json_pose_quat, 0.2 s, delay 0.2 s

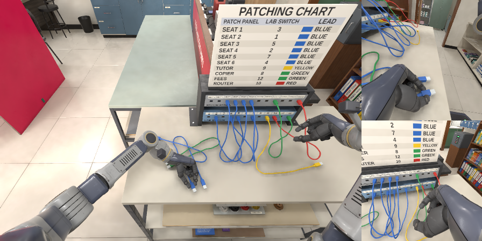R 455 -375 1063, 27 46 -85, 85 -52 -1, 15, tips 15 25 124, 15 68 126, 6 43 74, -10 40 66, -22 39 60. L 393 -44 833, -65 -28 -70, -38 92 -2, 2, tips 17 -34 125, 16 -59 127, 7 -43 74, -10 -40 66, -21 -39 59. Base. Head 0 47. Camera 112 -1 1493, 68 0 -73, 0 -100 0
{"right": {"position": [0.455, -0.375, 1.063], "rotation": [0.138, -0.839, -0.468, -0.240], "gripper": 0.015, "thumb": [0.015, 0.025, 0.124], "index": [0.015, 0.068, 0.126], "middle": [0.006, 0.043, 0.074], "ring": [-0.010, 0.040, 0.066], "little": [-0.022, 0.039, 0.060]}, "left": {"position": [0.393, -0.044, 0.833], "rotation": [0.375, 0.177, -0.906, 0.083], "gripper": 0.002, "thumb": [0.017, -0.034, 0.125], "index": [0.016, -0.059, 0.127], "middle": [0.007, -0.043, 0.074], "ring": [-0.010, -0.040, 0.066], "little": [-0.021, -0.039, 0.059]}, "base": [0.000, 0.000, 0.000], "head": [-0.001, 0.820]}

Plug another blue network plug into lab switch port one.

{"right": {"gripper": 0.016, "index": [0.015, 0.068, 0.125], "little": [-0.021, 0.039, 0.060]}, "left": {"position": [0.391, -0.043, 0.837], "rotation": [0.375, 0.177, -0.907, 0.076], "gripper": 0.000, "thumb": [0.019, -0.063, 0.112], "index": [0.022, -0.027, 0.110], "middle": [0.007, -0.043, 0.069], "ring": [-0.010, -0.040, 0.061], "little": [-0.020, -0.039, 0.056]}, "head": [-0.004, 0.819]}
